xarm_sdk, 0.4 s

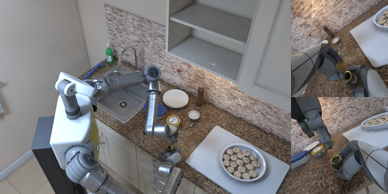R 546 119 50, -19 82 -54, 97 22 0, 35, tips 14 20 134, 24 70 136, 6 73 135, -11 69 131. L 559 129 138, 1 0 -100, -60 -80 0, 29, tips 15 -29 134, 26 -73 135, 6 -74 135, -11 -46 61. Camera 335 -896 1527, 5 72 -70, 99 -10 -3
right.set_servo_cartesian([545.5, 119.5, 50.3, -179.7, -57.0, 102.7])
right.set_gripper_position(290)
right.move_thumb(13.5, 19.8, 133.8)
right.move_index(24.3, 70.0, 135.5)
right.move_middle(6.0, 72.9, 135.5)
right.move_ring(-11.0, 68.9, 131.4)
left.set_servo_cartesian([558.9, 129.0, 138.0, -179.9, -0.3, -36.6])
left.set_gripper_position(234)
left.move_thumb(15.0, -28.5, 133.5)
left.move_index(25.7, -73.0, 135.1)
left.move_middle(6.4, -73.5, 134.6)
left.move_ring(-10.6, -46.4, 60.6)

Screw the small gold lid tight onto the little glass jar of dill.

right.set_servo_cartesian([545.3, 119.7, 49.8, -179.6, -57.1, 102.7])
right.set_gripper_position(166)
right.move_thumb(12.6, 61.8, 118.8)
right.move_index(21.8, 45.9, 126.3)
right.move_middle(5.6, 58.2, 130.1)
right.move_ring(-11.2, 62.7, 129.5)
left.set_servo_cartesian([539.3, 116.6, 132.9, -179.8, 0.2, -32.1])
left.set_gripper_position(114)
left.move_thumb(14.0, -48.5, 127.5)
left.move_index(24.6, -62.8, 132.9)
left.move_middle(6.2, -63.7, 131.6)
left.move_ring(-10.6, -45.8, 60.7)
